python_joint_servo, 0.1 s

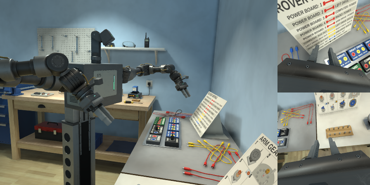R joints 138 80 -121 137 -58 -7 -57, 472 -365 279, 64 30 -71, 42 -91 0, 32. L joints 70 100 -65 96 -55 12 -105, 448 666 228, 64 -12 -76, -27 -96 -8, 32. Torso joints 730. Base. Camera 947 -925 513, -52 84 -16, 85 53 3
right.servo_j([2.412, 1.401, -2.111, 2.398, -1.008, -0.119, -1.002])
right.gripper.move(0.032)
left.servo_j([1.227, 1.751, -1.130, 1.672, -0.963, 0.216, -1.836])
left.gripper.move(0.032)
torso.move(0.730)
base.move(0.000, 0.000, 0.000)

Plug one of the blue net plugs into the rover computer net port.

right.servo_j([2.412, 1.400, -2.111, 2.398, -1.007, -0.120, -1.001])
left.servo_j([1.175, 1.723, -1.293, 1.506, -0.671, 0.186, -1.779])
